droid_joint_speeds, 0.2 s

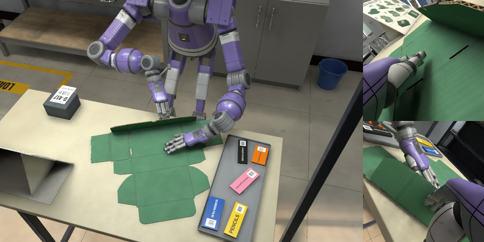R joints 81 34 -73 125 27 -74 51, 450 17 852, 10 6 -99, 83 54 11, 96, tips 15 -12 123, 21 106 124, 4 104 126, -12 104 122. L joints 58 25 -14 75 72 -72 -61, 575 164 769, 10 -20 -97, -43 87 -22, 30, tips 56 -104 75, 27 -144 97, 3 -153 102, -18 -145 98. Torso joints 390. Base. Camera 1414 398 1916, -64 -20 -74, -28 96 -2

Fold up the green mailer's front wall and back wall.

[0.06, -0.22, -0.01, -0.32, 0.07, -0.08, -0.03, 0.00, 0.000, 0.000, 0.000, 0.000, 0.000, 0.000, 0.000, 0.000, 0.000, 0.000, 0.000, 0.000, 0.00, 0.00, 0.00, 0.00, 0.00, 0.00, 0.00, 0.72, 0.000, 0.000, 0.000, 0.000, 0.000, 0.000, 0.000, -0.003, -0.007, 0.000, 0.000, 0.000, 0.000, 0.000, 0.000, 0.00]
